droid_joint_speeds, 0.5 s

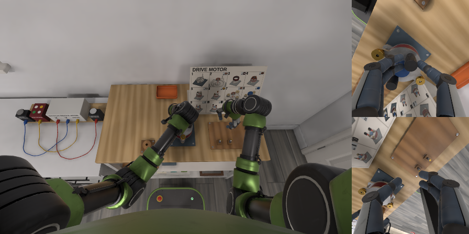R joints 12 -4 116 33 -89 128, 469 -246 1054, 0 0 -100, -70 -72 0, 35, tips 0 -27 146, 12 26 147, -12 26 147. L joints -38 8 92 -39 -87 -111, 486 0 993, 0 2 -100, 83 56 1, 27, tips 0 23 146, 12 -22 147, -12 -22 147. Torso joints 816. Base. Head 0 62. Camera 97 -1 1803, 47 0 -88, 0 -100 0

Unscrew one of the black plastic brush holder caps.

[0.00, 0.00, 0.00, 0.00, 0.00, 0.00, 0.72, 0.000, 0.000, 0.000, 0.000, 0.000, 0.000, 0.000, 0.000, 0.000, 0.08, -0.12, 0.15, 0.34, 0.43, -0.76, 0.79, 0.000, 0.000, 0.000, 0.000, 0.000, 0.000, 0.000, 0.000, 0.000, 0.000, 0.000, 0.000, 0.000, 0.00, 0.00]
